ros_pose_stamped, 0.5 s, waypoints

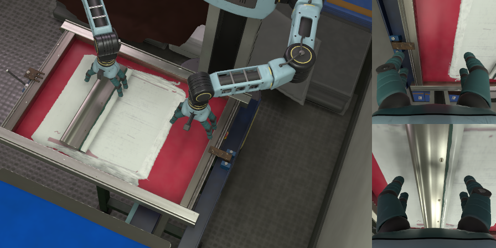R 479 -279 61, 3 -4 -100, 0 100 -4, 112, tips 19 -64 131, 19 65 131, -19 64 131, -19 -64 131. L 548 68 162, 0 0 -100, 1 -100 0, 112, tips 19 64 132, 19 -64 131, -19 -64 131, -19 64 132. Camera 1396 270 1778, -46 -12 -88, -39 92 8
right_pose: {position: {x: 0.4785, y: -0.2787, z: 0.0613}, orientation: {x: 0.001, y: 1.000, z: -0.018, w: 0.015}}
right_gripper: {position: 0.1117}
right_thumb: {thumb_x: 0.0187, thumb_y: -0.0641, thumb_z: 0.1310}
right_index: {index_x: 0.0186, index_y: 0.0647, index_z: 0.1311}
right_middle: {middle_x: -0.0186, middle_y: 0.0638, middle_z: 0.1313}
right_ring: {ring_x: -0.0186, ring_y: -0.0642, ring_z: 0.1309}
left_pose: {position: {x: 0.5480, y: 0.0679, z: 0.1617}, orientation: {x: 1.000, y: 0.003, z: 0.000, w: 0.001}}
left_gripper: {position: 0.1117}
left_thumb: {thumb_x: 0.0185, thumb_y: 0.0644, thumb_z: 0.1316}
left_index: {index_x: 0.0186, index_y: -0.0637, index_z: 0.1311}
left_middle: {middle_x: -0.0186, middle_y: -0.0640, middle_z: 0.1313}
left_ring: {ring_x: -0.0186, ring_y: 0.0644, ring_z: 0.1317}

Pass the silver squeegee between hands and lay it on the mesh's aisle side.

right_pose: {position: {x: 0.4455, y: -0.2956, z: 0.1525}, orientation: {x: 0.001, y: 1.000, z: -0.001, w: 0.002}}
right_index: {index_x: 0.0186, index_y: 0.0639, index_z: 0.1311}
right_middle: {middle_x: -0.0186, middle_y: 0.0639, middle_z: 0.1312}
right_ring: {ring_x: -0.0186, ring_y: -0.0643, ring_z: 0.1307}
left_pose: {position: {x: 0.5479, y: 0.0682, z: 0.1618}, orientation: {x: 1.000, y: 0.003, z: 0.000, w: 0.001}}
left_thumb: {thumb_x: 0.0185, thumb_y: 0.0647, thumb_z: 0.1316}
left_index: {index_x: 0.0186, index_y: -0.0638, index_z: 0.1311}
left_middle: {middle_x: -0.0186, middle_y: -0.0646, middle_z: 0.1312}
left_ring: {ring_x: -0.0186, ring_y: 0.0648, ring_z: 0.1317}
